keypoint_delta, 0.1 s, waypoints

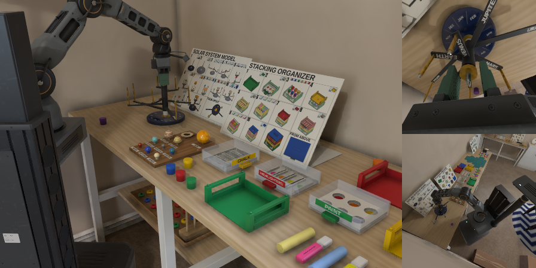R -167 352 1511, 0 100 0, 20 0 -98, 36. Base. Camera 1285, -1 37 93, 100 2 0

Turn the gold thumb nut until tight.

R500500499502499496499499505 B500500500
